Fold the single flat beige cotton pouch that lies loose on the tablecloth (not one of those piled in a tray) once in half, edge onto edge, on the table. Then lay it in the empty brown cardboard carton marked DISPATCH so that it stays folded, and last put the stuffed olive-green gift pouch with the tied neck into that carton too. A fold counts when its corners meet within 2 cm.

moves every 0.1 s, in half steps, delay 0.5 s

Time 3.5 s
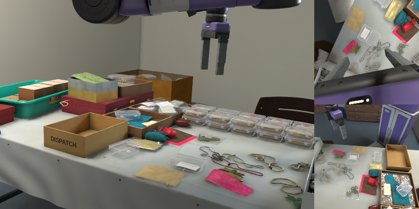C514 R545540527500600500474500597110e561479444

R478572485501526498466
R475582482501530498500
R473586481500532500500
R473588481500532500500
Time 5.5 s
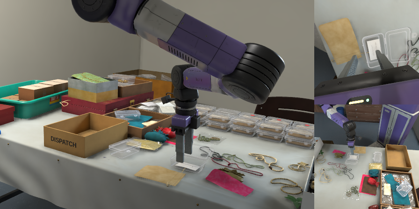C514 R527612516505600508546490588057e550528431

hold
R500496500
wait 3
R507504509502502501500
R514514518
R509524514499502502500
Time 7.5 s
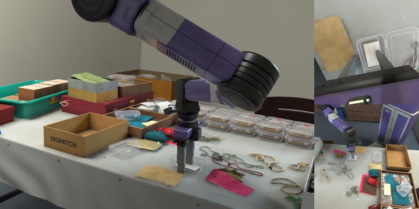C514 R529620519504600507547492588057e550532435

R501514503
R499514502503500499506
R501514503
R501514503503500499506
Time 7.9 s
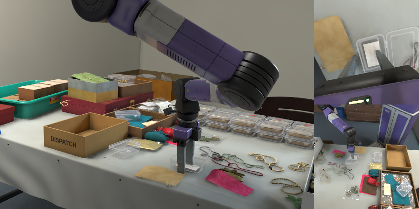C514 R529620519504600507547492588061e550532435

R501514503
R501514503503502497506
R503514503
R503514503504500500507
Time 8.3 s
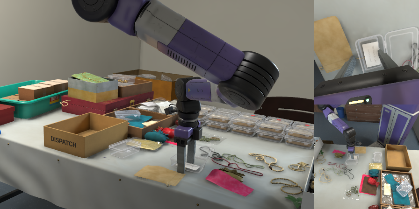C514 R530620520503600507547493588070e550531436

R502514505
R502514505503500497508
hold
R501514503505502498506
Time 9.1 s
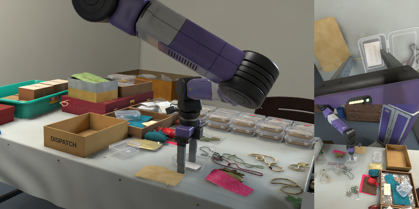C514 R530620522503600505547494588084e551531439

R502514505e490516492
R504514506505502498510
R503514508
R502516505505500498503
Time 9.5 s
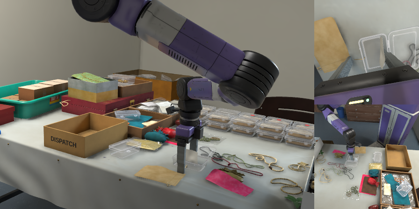C514 R531620522503600505547494588088e551531439

R502514505
R502514505508500497504
hold
R502514505508500497504
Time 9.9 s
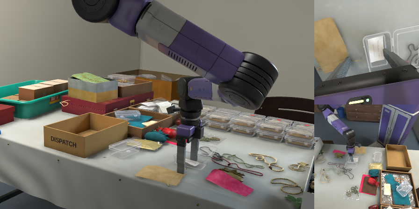C514 R531620523502600504547495588100e551532440

hold
R502514505
hold
hold
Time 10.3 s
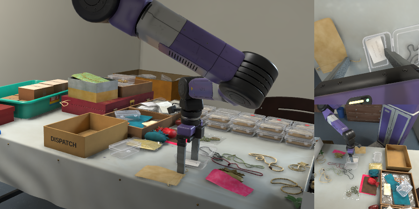C514 R532621524502600504547496588106e552532441

R500502500508502495497
R499488497508502495490
R496468494508500497500
R494452489505500498481
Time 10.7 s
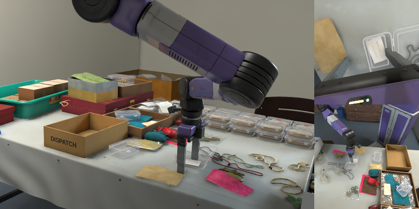C514 R532621524501600503547496588110e552532442

R488450482503506499500
R482458480500512500495
R483474483499522502500e489510485
R485490488499530504495
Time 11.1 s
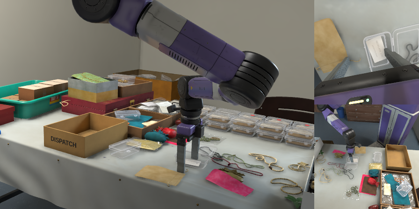C514 R531618524503600506547493588100e552531440

R485496490497534503500
R483498489497534503494
R481498488497534503500
R481498488497534503495
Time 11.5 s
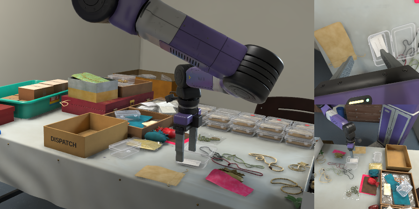C514 R528609520504600506555493583083e551529435

R481498488497534503500
R481500488497534501495e478532491
R481502488497534501500
R479502488497534503497
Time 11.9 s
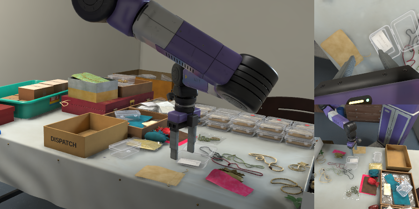C514 R525609517502600504575496566072e548534434

R482502486499534502500
R483504489499534502500
R481504488499534502500
R481506488500534500495
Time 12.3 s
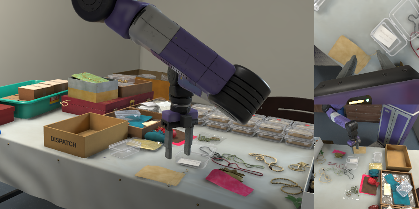C514 R521609515501600501590499543062e544540432

R483506489498534499500
R483508489498534499500
R481508488500534500500e483516489
R481508488500534500496e491506490
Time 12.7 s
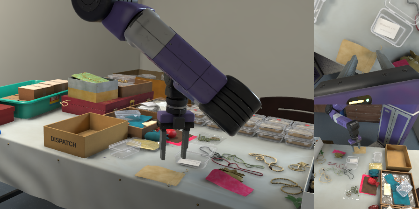C514 R517610512499600501598501518059e539546430

R483508489500534500500e488506491
R483510489500534500500e487508491
R483510489500532500500e487508491
R484506492500528500500e493502495
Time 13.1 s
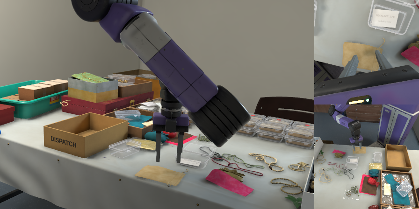C514 R513612510500600500600500492054e534550427

R491502495500516500500e499498497
hold
hold
hold
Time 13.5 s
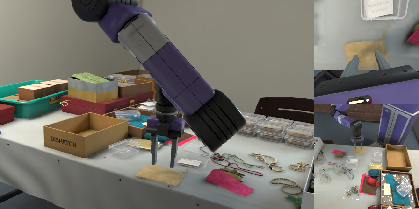C514 R509615507500600500594500466050e531552425

R495510502
R492522503
R495522502
R497516501499500497500
R498512499
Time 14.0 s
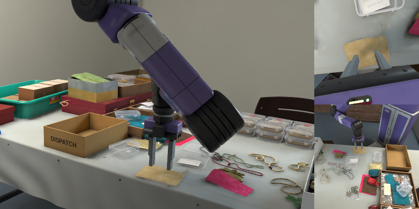C514 R508615507500600500591500459050e531552425

R498512499500500500500
hold
R500502500500500500497
hold
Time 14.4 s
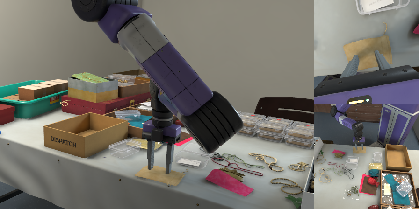C514 R507619507500600500591500460050e530553425

hold
hold
hold
R497502501500500500497
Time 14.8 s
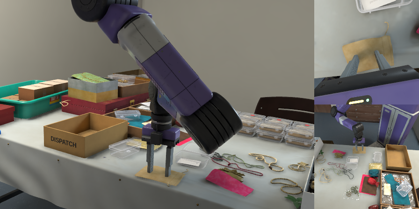C514 R507621507500600500592500460050e530553425

R497502501500500500492
R496502500
R496502500500500500497
R495502502
R495502502500500500494
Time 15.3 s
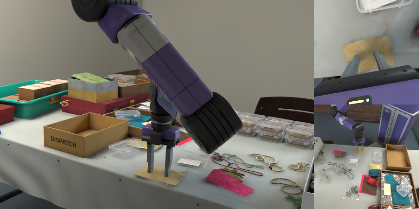C514 R507621507500600500592500460044e530553425

R493502502
R493502502500500500493
R492502503
R495502502500500500493
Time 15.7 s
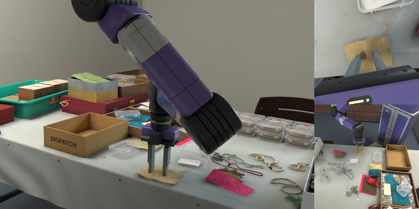C514 R506621507500600500592500460037e530553426

R493502502
R493502502500500500491
hold
R495502502500500500495
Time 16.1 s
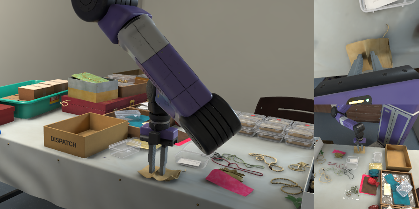C514 R505621508501600500592500460024e530554427

hold
R492500503
R492498503
R493496502
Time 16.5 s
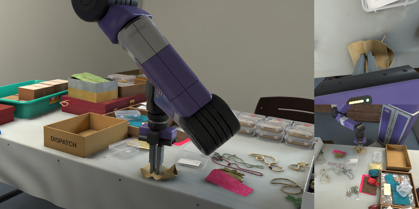C514 R504621508501600500592500460009e530554427

hold
hold
hold
hold
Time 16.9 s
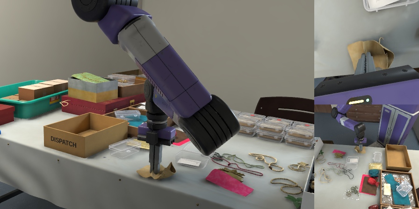C514 R503621509501600500592499460003e530555428

hold
hold
hold
hold
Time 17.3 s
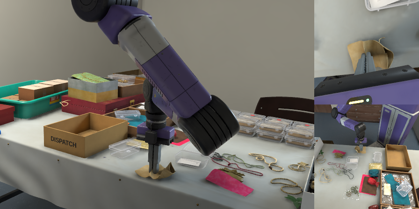C514 R503621509500600500592500460003e529555428

hold
hold
hold
hold
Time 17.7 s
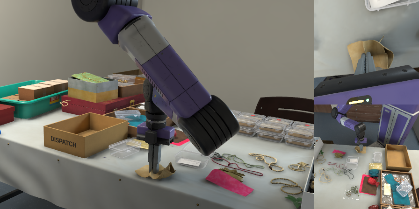C514 R503621509500600500592500460003e529555428

hold
hold
R500496500
R500494500
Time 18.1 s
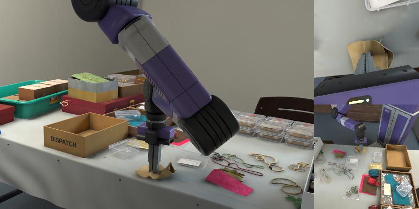C514 R503621509500600500592500460003e529555428

R500492500500500500522e511492504
R500492500e513490505
R500492500500500500540
R498488499500500500530
R498486499500500500540
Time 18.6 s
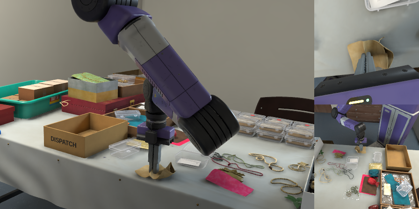C514 R503620509500600500592500460003e530555428

R498484499e510492506
R500484500500500500524e516486508
R500484500e512490507
R498486499
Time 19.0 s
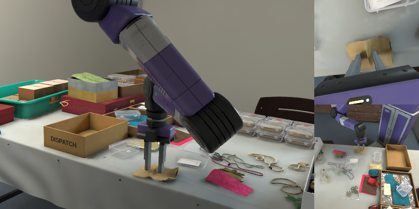C514 R503619509500600500591500460054e531554429

hold
R500496500
hold
hold
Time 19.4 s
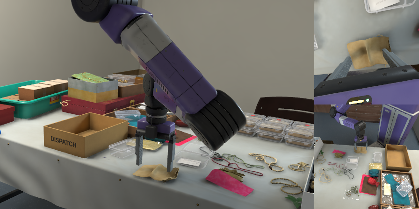C514 R503616509501600500591500460100e534552430

R506512496500500500503
R513524494
R510522495
R506516496499500502500
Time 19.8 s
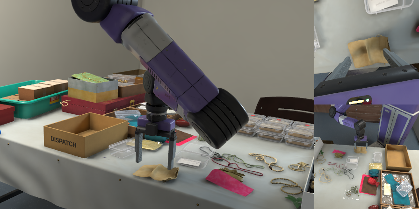C514 R503615509500600500591500460100e534552430

R501516496
R500514500500500500495
R502506501
R503504499500500500490
